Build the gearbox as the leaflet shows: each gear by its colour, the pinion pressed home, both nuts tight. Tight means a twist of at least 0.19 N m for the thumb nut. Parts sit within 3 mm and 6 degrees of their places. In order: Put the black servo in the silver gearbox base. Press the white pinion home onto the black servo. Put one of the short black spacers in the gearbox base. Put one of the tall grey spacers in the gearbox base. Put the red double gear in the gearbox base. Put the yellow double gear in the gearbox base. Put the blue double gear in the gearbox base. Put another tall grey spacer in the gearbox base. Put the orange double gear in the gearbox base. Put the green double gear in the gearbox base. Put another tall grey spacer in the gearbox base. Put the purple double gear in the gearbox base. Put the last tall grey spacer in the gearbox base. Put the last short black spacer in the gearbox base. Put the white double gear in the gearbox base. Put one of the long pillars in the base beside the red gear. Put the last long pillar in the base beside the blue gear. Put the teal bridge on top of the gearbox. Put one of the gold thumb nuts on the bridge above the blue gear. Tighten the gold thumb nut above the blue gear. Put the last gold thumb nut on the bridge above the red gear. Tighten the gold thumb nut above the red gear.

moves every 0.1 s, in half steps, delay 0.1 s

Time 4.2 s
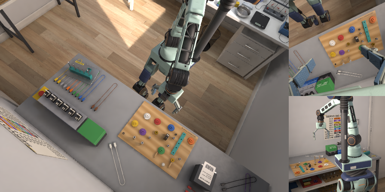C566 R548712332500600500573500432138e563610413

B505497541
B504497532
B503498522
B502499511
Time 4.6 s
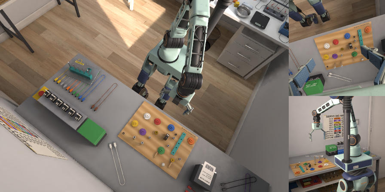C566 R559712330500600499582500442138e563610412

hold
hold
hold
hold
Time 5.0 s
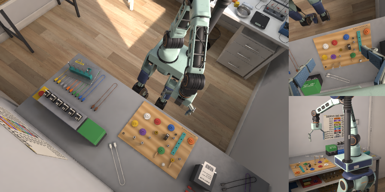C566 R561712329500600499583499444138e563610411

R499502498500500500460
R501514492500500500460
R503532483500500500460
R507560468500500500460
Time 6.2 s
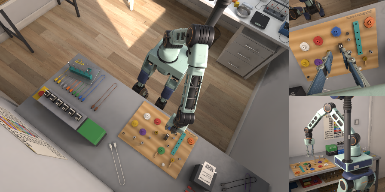C566 R565757305500600501583500444031e566629374

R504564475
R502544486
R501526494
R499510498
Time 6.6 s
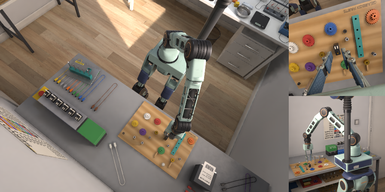C566 R565770301500600500583500444031e567638364

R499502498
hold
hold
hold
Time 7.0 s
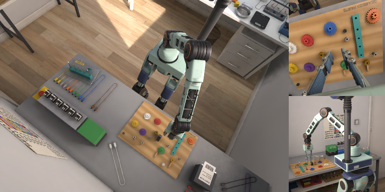C566 R565770301500600499583499444031e567639363

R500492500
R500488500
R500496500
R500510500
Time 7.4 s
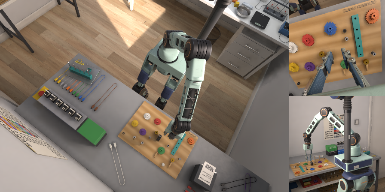C566 R565769301500600499583499444031e567638364

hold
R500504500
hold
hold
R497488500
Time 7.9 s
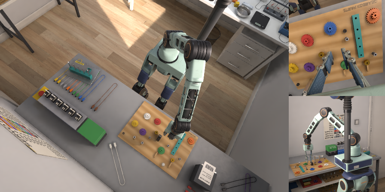C566 R565770301500600499583499444031e567639363

R489476498
R464472494
R443480492
R445502493
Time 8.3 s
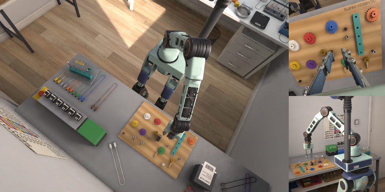C566 R562766300500600499583499444031e565637365

R461522494
R480528497
R493520497
R500510500
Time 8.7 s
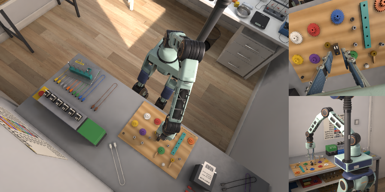C566 R553769299501600499583499444031e560639363

hold
hold
hold
R499518498
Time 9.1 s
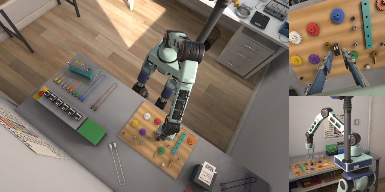C566 R553770299500600499583499444031e560640362

R499536498
R499544498
R500538500
R501524502
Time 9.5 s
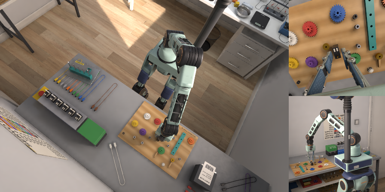C566 R553778299500600500583499444031e560644359

R501512502
hold
hold
R500500500500500500478
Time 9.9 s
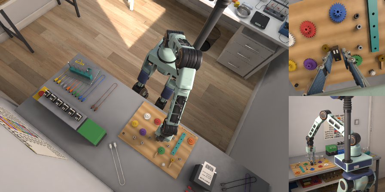C566 R553780299500600499583499444031e560646358

hold
hold
hold
hold
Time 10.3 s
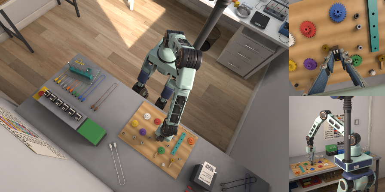C566 R553780299500600499583499444019e560646358

hold
R500452500
R500412500
R500430503
R500480503
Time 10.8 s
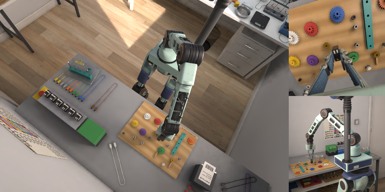C566 R553770299500600499583499444019e560640362

hold
hold
R491490509500498500500
R477482519
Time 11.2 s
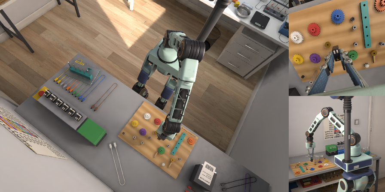C566 R553768299500600499583499444019e560639363

R453476541500498500500
R434476563
R419474579500496500500
R411474585
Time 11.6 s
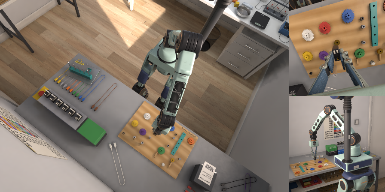C566 R543763308500600499584499445019e556632370

R407478590503496500500
R409482589503496500500
R409482586503496500500
R409482583503496500500
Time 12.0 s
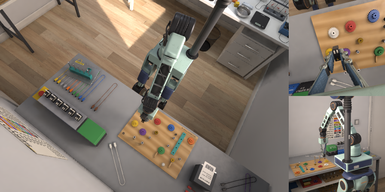C566 R523759327500600499585499448019e546624382

R409484583503496500500
R408484584501496502500
R407484587500496500500
R409484586500496500500
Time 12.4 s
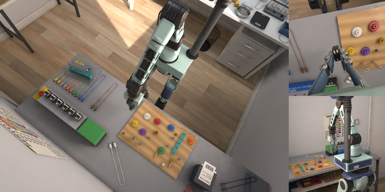C566 R503755346500600499587499451019e539620393

R412486586501496502500
R412486586501496502500
R411486585501496502500
R408488584503496500500
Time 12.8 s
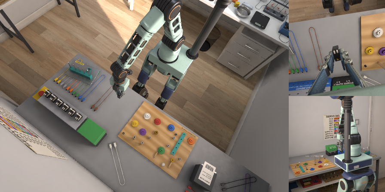C566 R483751365501600499589499454019e532618402

R407488587503496500500
R409486586501496502500
R410486587500496500500
R409488589500496500500e456518522
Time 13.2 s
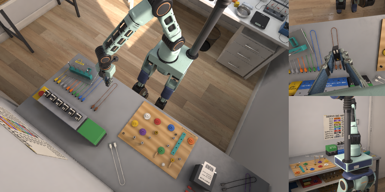C566 R463749384501600500590499457019e523620409

R406490588501496502500
R408492584501496502500
R409492586500496503500
R407496587500496503500
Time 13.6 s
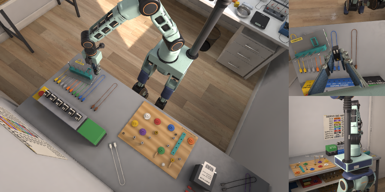C566 R443746403501600500591499460019e512625414

R412508583
R423526571501498502500
R454560543
R485588513
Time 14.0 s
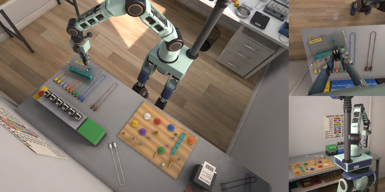C566 R424748421501600499592498462019e499635421

R499586498
R502566496
R500542497
R502526499
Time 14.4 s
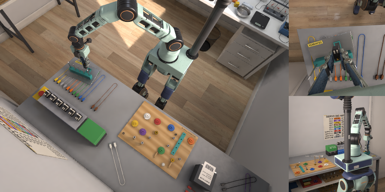C566 R421766423501600500592499462019e492643421

R502512499
hold
hold
R502516496500498500500
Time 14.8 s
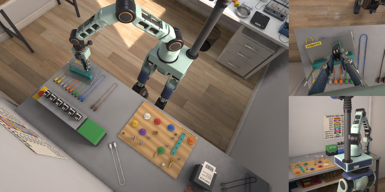C566 R422769423500600500592500462019e490645421

R504534495500496503500
R506534498496498515500
R511524502492500526500
R510512503493500525500
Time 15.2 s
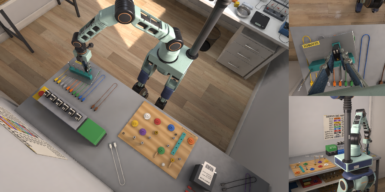C566 R422775422496600499593503463019e490645422

R505508504498498514500
R503504500498498504500
R506502501
R504502502500502497500
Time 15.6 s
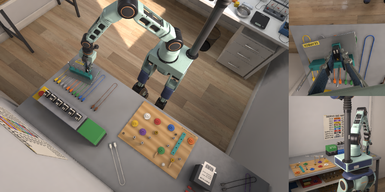C566 R424777422484599495592514464019e493641426

R500502500501502492500
R497506500504500485500
R497508500505500484500
R494508499505500484500
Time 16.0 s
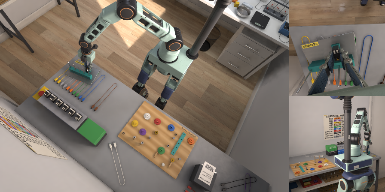C566 R423777422490599496593508463019e491644424

R494508499505500484500
R497506500503500490500
hold
hold
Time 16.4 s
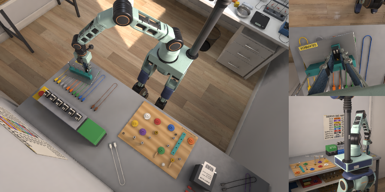C566 R422779422501600499593499463019e487650421

R500504500
R500508500
R500508500
hold
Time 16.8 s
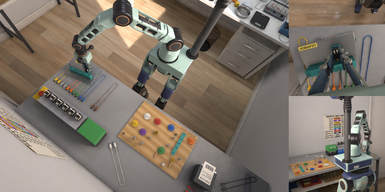C566 R422780422500600499593500463019e487650421

hold
hold
R500500500500500500515
R500500500500500500508
hold
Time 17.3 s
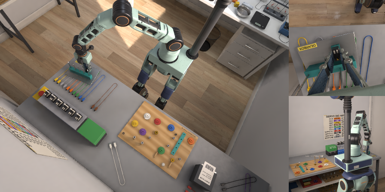C566 R422780422500600499593500463023e486650421

hold
hold
hold
R500484500
R500464500
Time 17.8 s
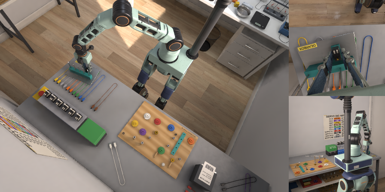C566 R422780422500600499593499463027e486650421

R500432500
R500406500
R502388496
R513392483e548448488
